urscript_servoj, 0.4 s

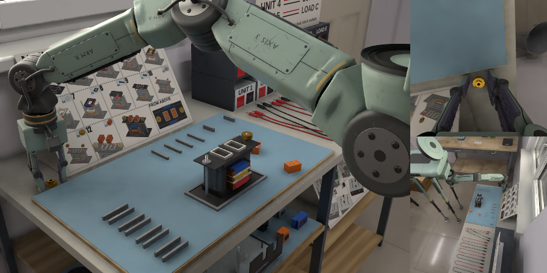R joints 16 112 -135 61 -49 63 -131, 897 54 21, 8 -3 -100, 35 94 0, 36. Torso joints 580. Base. Camera 171 516 512, 50 -74 -44, -83 -56 0
servoj([0.2740, 1.9496, -2.3611, 1.0716, -0.8639, 1.1009, -2.2843])
rq_move(178)
set_torso([0.580])
set_base([0.000, 0.000, 0.0000])

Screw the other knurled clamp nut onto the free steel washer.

servoj([0.2745, 1.9498, -2.3617, 1.0731, -0.8646, 1.1001, -2.2841])
rq_move(224)
